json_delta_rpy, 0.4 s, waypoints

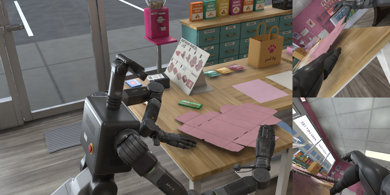R 698 -251 865, 67 70 -24, 17 17 97, 96, tips 15 -12 123, 21 101 126, 4 107 126, -13 107 122, -28 102 103. L 383 -19 737, 21 -4 -98, -96 20 -21, 28, tips 56 -104 74, 26 -141 100, 4 -153 102, -17 -145 97, -40 -123 85. Base. Camera -249 -1216 1738, 33 83 -45, 92 -40 -5

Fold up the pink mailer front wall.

{"right": {"position": {"x": 0.5, "y": 0.6, "z": 18.6}, "rotation": {"roll": 0.3, "pitch": 0.3, "yaw": -0.1}, "thumb": {"thumb_x": -1.0, "thumb_y": 1.0, "thumb_z": 0.0}, "index": {"index_x": 0.2, "index_y": 4.5, "index_z": -1.8}, "middle": {"middle_x": 0.1, "middle_y": 0.2, "middle_z": 0.0}, "ring": {"ring_x": 0.1, "ring_y": 0.0, "ring_z": 0.1}, "little": {"little_x": -0.6, "little_y": 2.2, "little_z": -1.4}}, "left": {"position": {"x": 0.1, "y": 0.0, "z": 0.0}, "thumb": {"thumb_x": 0.3, "thumb_y": -0.7, "thumb_z": 0.1}, "index": {"index_x": -0.1, "index_y": -2.3, "index_z": -3.6}, "middle": {"middle_x": 0.0, "middle_y": 0.0, "middle_z": -0.1}, "ring": {"ring_x": 0.1, "ring_y": 0.0, "ring_z": -0.1}, "little": {"little_x": -0.1, "little_y": 0.0, "little_z": 0.0}}, "base": {"forward": 0.4, "left": -0.2, "turn_left": 0.0}}
